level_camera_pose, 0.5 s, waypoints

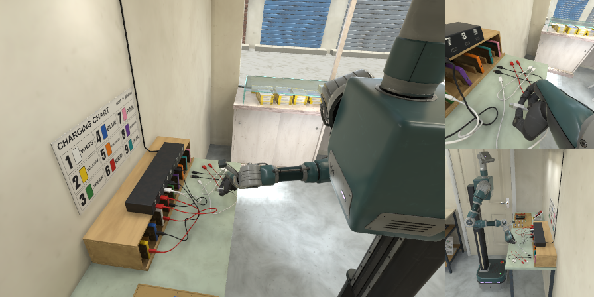R 12 682 743, -51 86 0, 11 7 99, 0, tips 18 36 106, 19 55 109, 7 45 62, -10 42 56, -22 42 51. Base. Camera 731, 2 54 84, 100 -3 0
R503671436449586500511507599000t500500500i500500500m500500500r500500500l500500500 B500500500

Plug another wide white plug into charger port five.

R495661434445572457512557581000t501514492i503487490
